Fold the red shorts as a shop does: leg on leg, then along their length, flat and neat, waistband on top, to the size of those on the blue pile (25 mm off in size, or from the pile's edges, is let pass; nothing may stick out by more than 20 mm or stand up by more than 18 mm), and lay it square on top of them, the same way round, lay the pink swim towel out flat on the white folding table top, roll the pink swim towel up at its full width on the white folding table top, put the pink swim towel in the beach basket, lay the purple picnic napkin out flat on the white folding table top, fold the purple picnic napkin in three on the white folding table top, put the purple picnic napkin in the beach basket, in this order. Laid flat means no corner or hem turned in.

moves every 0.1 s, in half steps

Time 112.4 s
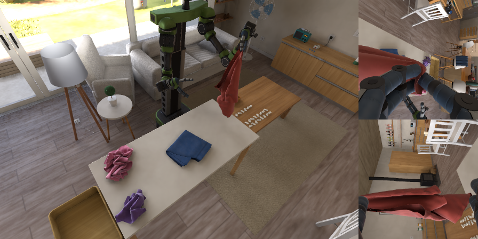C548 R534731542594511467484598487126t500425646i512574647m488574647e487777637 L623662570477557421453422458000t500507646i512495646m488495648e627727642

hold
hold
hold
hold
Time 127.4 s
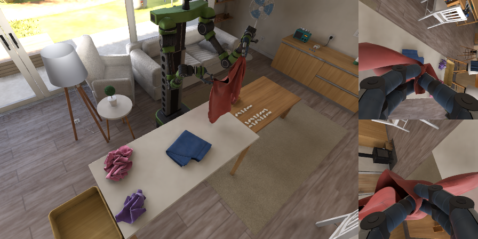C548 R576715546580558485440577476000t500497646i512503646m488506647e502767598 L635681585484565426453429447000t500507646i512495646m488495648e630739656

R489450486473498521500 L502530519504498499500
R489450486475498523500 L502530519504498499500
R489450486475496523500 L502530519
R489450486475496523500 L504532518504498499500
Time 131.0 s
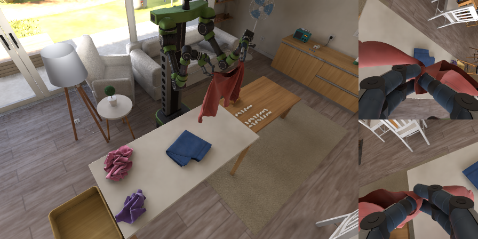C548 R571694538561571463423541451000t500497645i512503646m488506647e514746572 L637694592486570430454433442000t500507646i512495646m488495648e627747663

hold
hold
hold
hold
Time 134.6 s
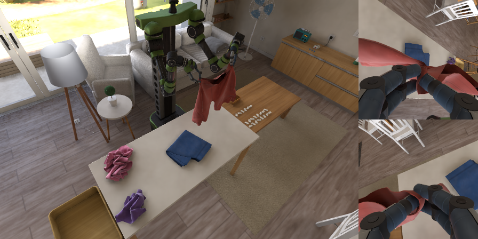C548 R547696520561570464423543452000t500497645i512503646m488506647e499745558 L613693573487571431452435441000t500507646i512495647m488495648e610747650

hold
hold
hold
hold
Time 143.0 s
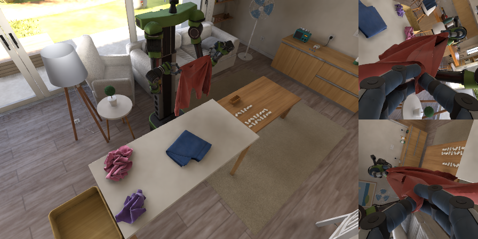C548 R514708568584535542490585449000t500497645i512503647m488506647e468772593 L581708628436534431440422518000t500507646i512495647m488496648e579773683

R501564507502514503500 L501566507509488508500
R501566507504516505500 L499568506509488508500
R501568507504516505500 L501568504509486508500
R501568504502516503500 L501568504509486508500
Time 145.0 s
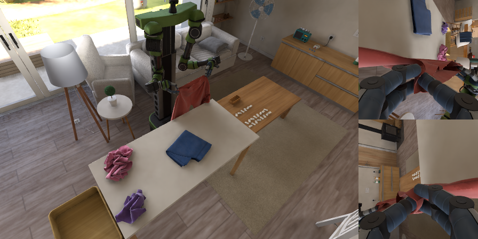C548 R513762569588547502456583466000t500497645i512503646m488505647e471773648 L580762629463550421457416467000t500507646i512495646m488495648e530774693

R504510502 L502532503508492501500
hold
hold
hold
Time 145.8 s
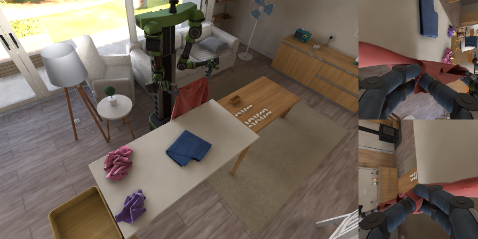C548 R513763569587549501455583466000t500497645i512503646m488505647e471773648 L580766629466553422458417463000t500507646i512495646m488495648e528773693

hold
hold
hold
hold
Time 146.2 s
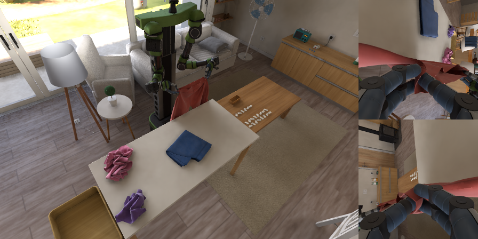C548 R513763569587549501455583466000t500497645i512503646m488505647e471773648 L580766629466553422458417463000t500507646i512495646m488495648e528773693

hold
hold
hold
hold
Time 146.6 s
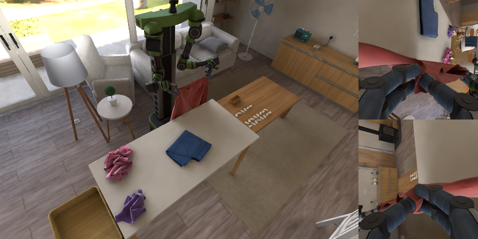C548 R513763569587549501455583466000t500497645i512503646m488505647e471773648 L580766629466553422458417463000t500507646i512495646m488495648e528773693

hold
hold
hold
hold
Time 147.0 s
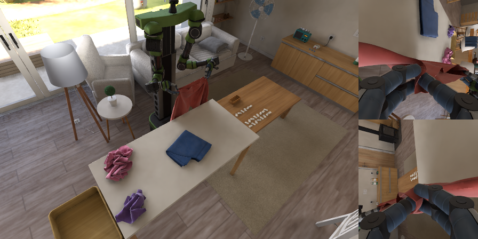C548 R513763569587548501455583466000t500497645i512503646m488505647e471773648 L580766629466553422458417463000t500507646i512495646m488495648e528773693

hold
hold
hold
hold
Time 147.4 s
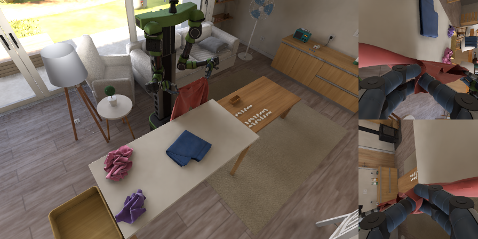C548 R513763569587548501455583466000t500497645i512503646m488505647e471773648 L580766629466553422458417463000t500507646i512495646m488495648e528773693

hold
hold
hold
hold
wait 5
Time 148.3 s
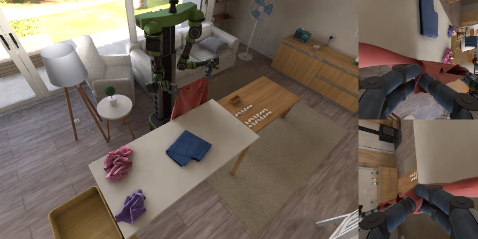C548 R513763569587548501455583466000t500497645i512503646m488505647e471773648 L580766629466553422458417463000t500507646i512495646m488495648e528773693

hold
hold
hold
hold
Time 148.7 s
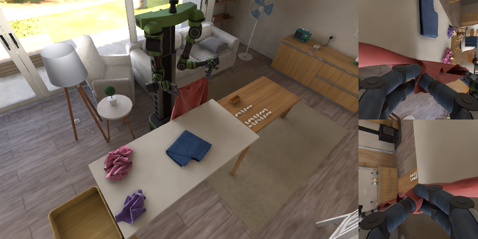C548 R513763569587548501455583466000t500497645i512503646m488505647e471773648 L580766629466553422458417463000t500507646i512495646m488495648e528773693

hold
hold
hold
hold
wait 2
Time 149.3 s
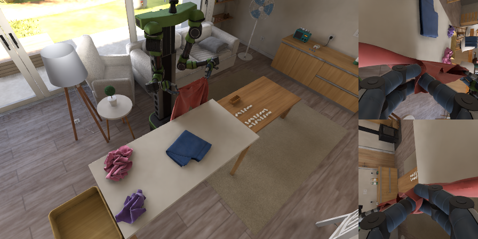C548 R513763569587548501455583466000t500497645i512503646m488505647e471773648 L580766629466553422458417463000t500507646i512495646m488495648e528773693

hold
hold
hold
hold
R515510490500500503500 L513508490502500499500
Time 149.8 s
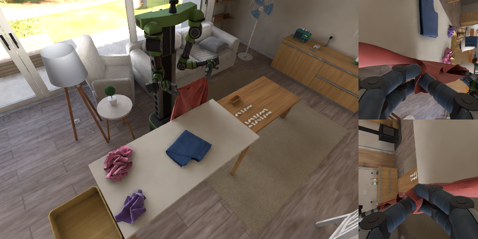C548 R513763569587549501455583466000t500497645i512503646m488505647e471773648 L580766629466553422458417463000t500507646i512495646m488495648e528773693

R525520477498500504500 L521514478
R535528467499500506500 L528518468503502498500
R537530463499500506500 L531520465503502498500
R537530463499500506500 L531520465505502496500
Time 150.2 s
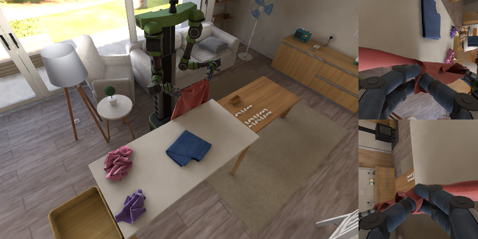C548 R517767564586551502452581466000t500497645i512503646m488505647e469774645 L584768623466554423457419461000t500507646i512495646m488495648e532774694

R537528463498500507500 L531522465505502496500
R537530463498500507500 L531522465
R536530464499502508500 L531522468505500496500
R532538467501502514500 L529532469512496496500
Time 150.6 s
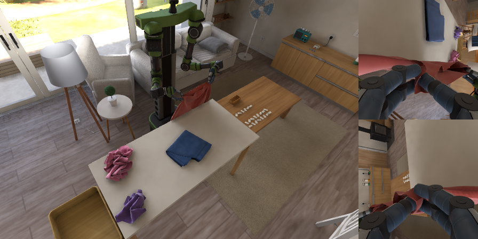C548 R523771558584554501449579465000t500497645i512503646m488505647e467775638 L589772617466557425455421460000t500507646i512495646m488495648e539775694

R530544471503504523500 L526542472520492497500
R529550475505504529500 L525552473526488497500
R527554476506504533500 L524556476529486498500
R525556477507504535500 L524556476530484496500
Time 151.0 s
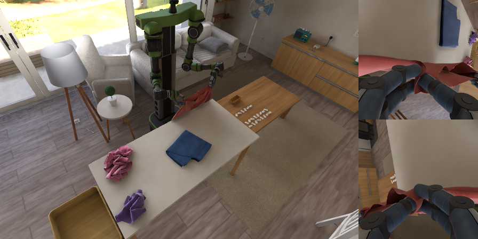C548 R527780553574567502437571468000t500497645i512503646m488505647e466776633 L593780613471568432456428446000t500507646i512495646m488495648e542776694

R526556475507506535500 L524556476530484496500
R527556476507506535500 L523556474530484496500
R529554475506506533500 L523558474530484496500
R527554476506504533500 L523558474530484496500
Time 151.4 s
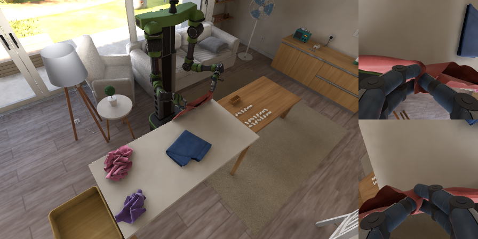C548 R530789549560580503424559473000t500497645i512503646m488505647e466777627 L596789608478579443460439431000t500507646i512495646m488495648e544776695

R527554476508504532500 L524558476530484496500
R527556476508504532500 L524558476530484496500
R527556476506504533500 L526558475530484496500
R529556475506504533500 L526558475530484496500
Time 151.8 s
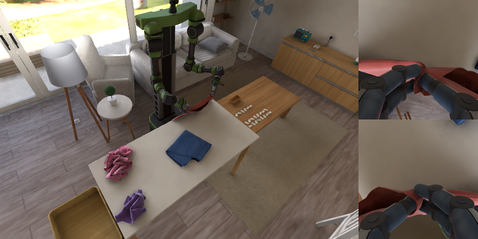C548 R534798544545589506414545477000t500497645i512503646m488505647e468777620 L600798604484588456466453419000t500507646i512495646m488495648e548776694

R530554474506504533500 L527556473529486495500
R535546467504502530500 L531550468528484496500
R541540462498498527500 L537542460525482496500
R546534458495496522500 L544536455522482495500
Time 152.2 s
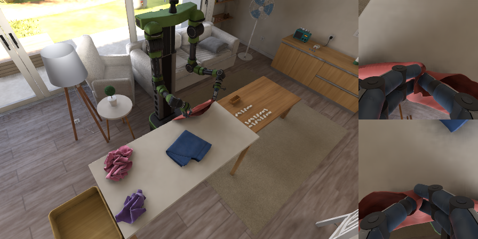C548 R539806539529595507407530478000t500497645i512503647m488505647e472776611 L605806598489594468473467410000t500507646i512495646m488495648e554777690

R548530457493494521500 L547532453522482495500
R548530454493494521500 L548532454522482495500
R548528454493494521500 L548532454522480495500
R548530454493494521500 L547532453522482495500
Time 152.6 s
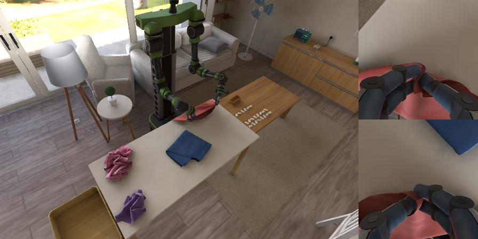C548 R547811531518598505405519474000t500497645i512503646m488505647e479774601 L613812591494598480482479404000t500507646i512495646m488495648e561776683

R550530453492494519500 L547530450522482495500
R550530453492494519500 L548530452523482494500
R548530452494494518500 L548530452523482494500
R548530454495494519500 L547532453523480494500
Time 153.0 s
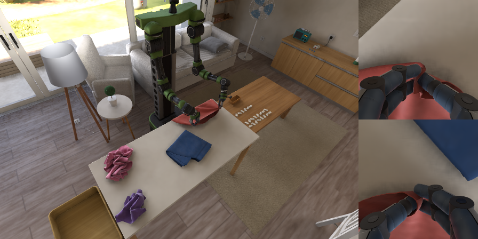C548 R553816524508600503405509470000t500497645i512503646m488505647e488770592 L619816584497600491490490401000t500507646i512495646m488495648e569774673

R547528456494496518500 L544530455521482494500
R534520468496496514500 L531522468
R518512484496498508500 L518512484508494497500
hold
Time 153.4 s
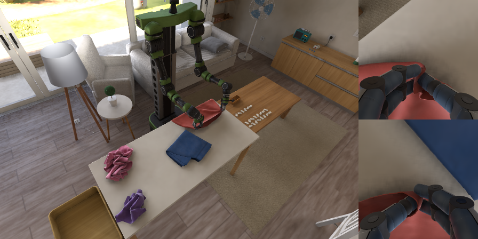C548 R559820517500600501405500468000t500497645i512503646m488505647e495765584 L625820577500600500498500400000t500507646i512495646m488495648e574771665

hold
hold
R501500504
hold
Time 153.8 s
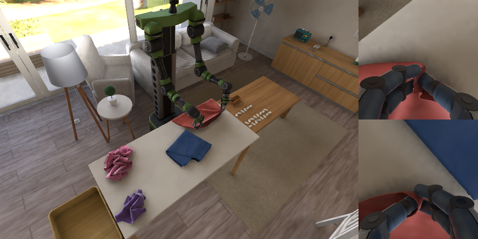C548 R559819517500600500405500468000t500497645i512503646m488505647e495765584 L625820577500600500498500400000t500507646i512495646m488495648e574771665

hold
hold
hold
hold
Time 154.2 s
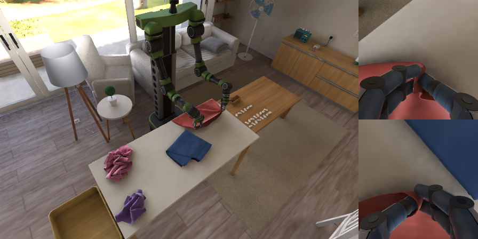C548 R559819518500600500405500468000t500497645i512503646m488505647e495765585 L625820577500600500498500400000t500507646i512495646m488495648e574771665

B501501500
B509501500
B521502500
B533503500
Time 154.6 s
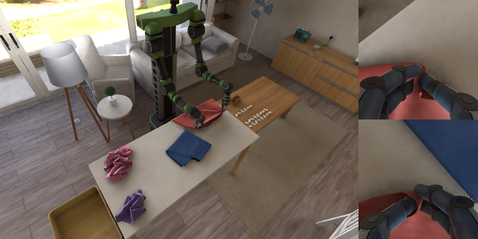C548 R561819516500600500405500468000t500497645i512503646m488505647e498765582 L627819576500600500498500400000t500507646i512495646m488495648e577771662

B541504500
B546504500
B545503500
B539503500
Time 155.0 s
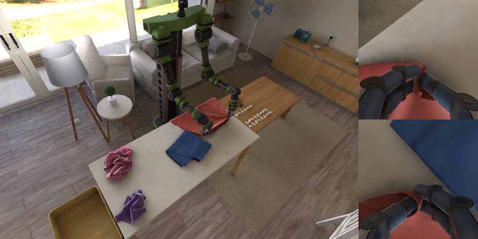C548 R577820499499600500405500468000t500497645i512503646m488505647e510765568 L642820559500600500498500400000t500507646i512495646m488495648e590771649

B529502500
B516501500
hold
hold
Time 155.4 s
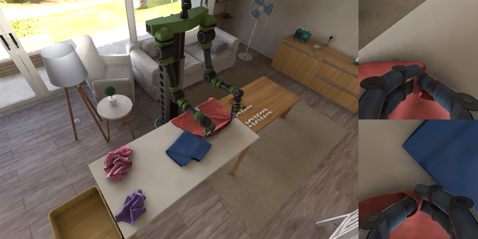C548 R580820496500600500405500468000t500497645i512503646m488505647e515766563 L646820556500600500498500400000t500507646i512495646m488495648e595771644

hold
hold
hold
hold
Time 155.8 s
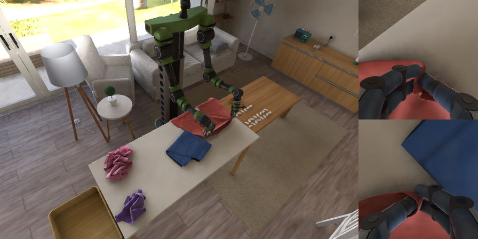C548 R580820496500600500405500468000t500497645i512503646m488505647e515765563 L646820556500600500498500400000t500507646i512495646m488495648e595771643

hold
hold
hold
hold
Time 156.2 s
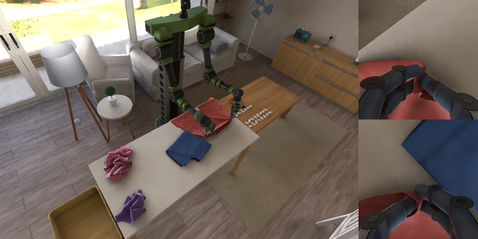C548 R580819496500600500405500468000t500497645i512503646m488505647e515765563 L645819556500600500498500400000t500507646i512495646m488495648e595771643

hold
hold
R500500503
L500500503
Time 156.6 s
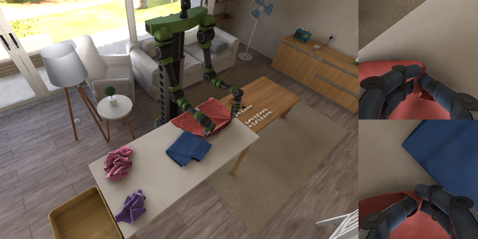C548 R580819496500600500405500468000t500497645i512503646m488505647e515765563 L646820556500600500498500400000t500507646i512495646m488495648e595771643

hold
R501502502 L502502503500498500500
R506508498 L509510498500492500500
R509514493 L515516493498486501500
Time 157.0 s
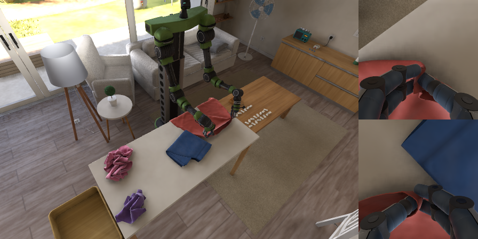C548 R580820496500600500405500468000t500497645i512503646m488505647e516765563 L646820555500600500500500400000t500507646i512495646m488495648e595771643

R513518490 L518522491498482501500
R514520489 L520522490500480500500
R516520488 L521522491500480500500
R516520488500498500500 L520522490500480500500
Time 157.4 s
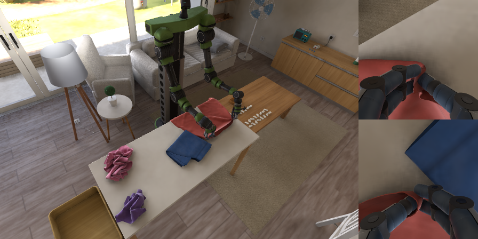C548 R582823494500600500405500468000t500497645i512503646m488505647e517763560 L648823554499600500510500400000t500507646i512495646m488495648e596770642

R513522487 L523524490503480500500
R513524487500496500500 L523526490506482501500
R513526487 L523528490508482501500
R514528486500496500500 L521528488510484500500
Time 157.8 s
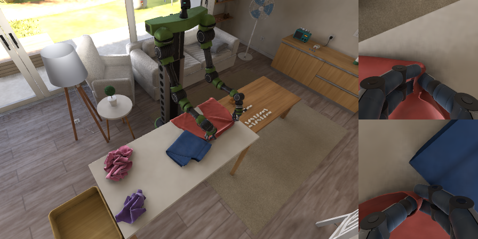C548 R585827491500600501406500466000t500497645i512503646m488505647e520761557 L652827551498600503521503402000t500507646i512495646m488495648e599768638

R514526486499496498500 L521528488511484501500
R513524490 L520524490508486501500
R507518492 L513518494506490501500
R502514496498498501500
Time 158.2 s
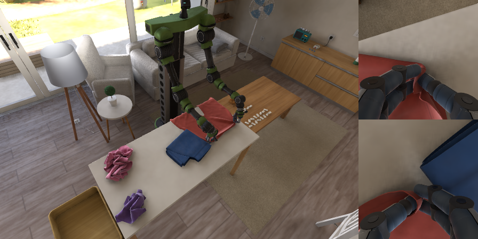C548 R587830489500600500406500465000t500497645i512503646m488505647e523758554 L654830549497600507528508404000t500507646i512495646m488495648e602766633

R499510498
hold
hold
L504504505
hold
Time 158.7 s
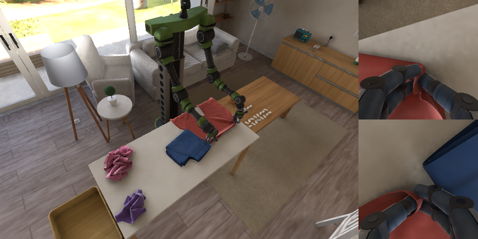C548 R587830489500600499407499465000t500497645i512503646m488505647e523757554 L654831549497600507529508405000t500507646i512495646m488495648e602765633

hold
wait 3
R501500504
R505496509t500526482i500480488m500479488 L502504503503500500500t500472482i500520489m500524486
R510490510t500508493i500495495m500494495 L504504502t500491493i500504496m500506494
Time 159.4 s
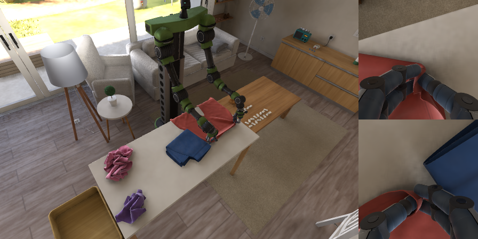C548 R587830489500600500407499465000t500497645i512503646m488505647e523758554 L654831549497600508529508405000t500507646i512495646m488495648e602765633

R515484509t500489499i500510499m500508499 L506502501t500510499i500489500m500489498
R517482505t500485500i500514500m500512500 L507498499500500500500t500515500i500485500m500485498
R516482500t500483501i500516501m500514501 L508496497t500517501i500484501m500483499
R512486499t500490501i500510501m500510501 L506496498t500511501i500490501m500489501
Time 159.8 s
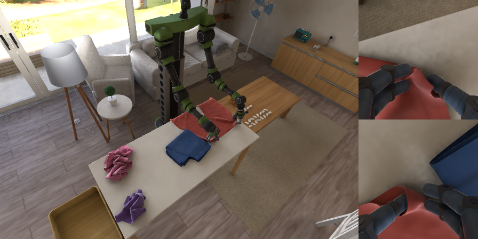C548 R590828489500600500407500465017t500482645i512516646m488516646e524757554 L655830548497600508529509405024t500521645i512480646m488481646e603765632

Rt500497501i500503501m500503501 Lt500503500i500497500m500496500
Lt500499500m500500501
Lt500496499i500503499m500503499
Rt500501500i500499500m500499500 Lt500490497i500508498m500507498
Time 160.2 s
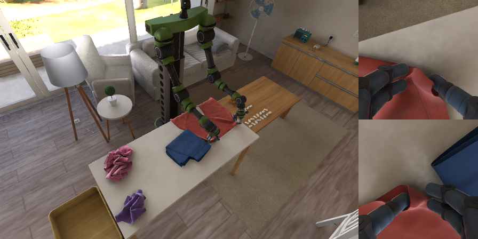C548 R590827489500600500407500464019t500481646i512518647m488518647e525756553 L656830548497600508529509405026t500522645i512479646m488479646e603764632

Lt500486495i500511497m500511497
Lt500490497m500508498
Lt500497500i500504500m500504500
L502504503i500500501m500500501
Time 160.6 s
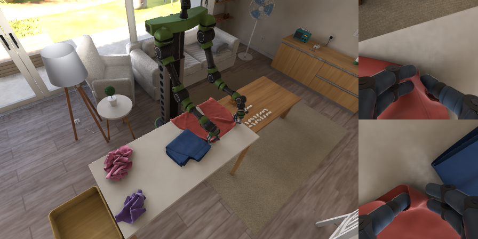C548 R590827489500600500407500464019t500482645i512518647m488518647e525756553 L656830548497600508529509405005t500511642i512489644m488488644e603764632

Lt500503502m500499501
Li500499501m500499501
Lt500503502i500498501m500499501
Lm500498501
hold
R501500502 Li500499501
hold
